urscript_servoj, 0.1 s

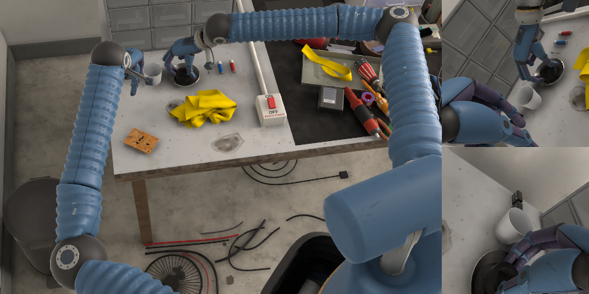R joints 96 64 -98 96 76 -44 18, 813 -431 28, 0 0 -100, 94 34 0, 47, tips 16 11 144, 24 73 142, 6 74 142, -10 36 58. L joints 90 7 -73 72 80 -65 -7, 835 -228 156, 0 0 -100, -36 93 0, 16, tips 16 -19 145, 15 -63 143, 6 -36 80, -9 -31 70. Torso joints 234. Camera 142 472 1370, 27 -47 -84, -82 -57 5
servoj([1.6766, 1.1168, -1.7030, 1.6823, 1.3343, -0.7737, 0.3161]) # right
rq_move(151) # right
set_thumb([0.016, 0.011, 0.144]) # right
set_index([0.024, 0.073, 0.142]) # right
set_middle([0.006, 0.074, 0.142]) # right
set_ring([-0.010, 0.036, 0.058]) # right
servoj([1.5685, 0.1177, -1.2668, 1.2570, 1.4043, -1.1430, -0.1275]) # left
rq_move(221) # left
set_thumb([0.016, -0.019, 0.145]) # left
set_index([0.015, -0.063, 0.143]) # left
set_middle([0.006, -0.036, 0.080]) # left
set_ring([-0.009, -0.031, 0.070]) # left
set_torso([0.234])

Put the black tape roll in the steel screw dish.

servoj([1.6768, 1.1159, -1.7037, 1.6809, 1.3358, -0.7745, 0.3150]) # right
rq_move(153) # right
set_thumb([0.016, 0.010, 0.144]) # right
set_index([0.024, 0.074, 0.142]) # right
servoj([1.5685, 0.1174, -1.2668, 1.2562, 1.4045, -1.1430, -0.1280]) # left
rq_move(226) # left
set_thumb([0.014, -0.021, 0.145]) # left
set_middle([0.006, -0.035, 0.080]) # left
set_ring([-0.009, -0.031, 0.071]) # left
